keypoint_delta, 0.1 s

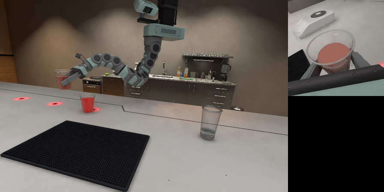R -468 154 817, -61 50 -61, -71 0 70, 75. Base. Camera 1262, 1 25 97, 100 -6 0

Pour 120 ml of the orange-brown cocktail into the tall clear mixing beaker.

R541498474515500498511500480 B500500500
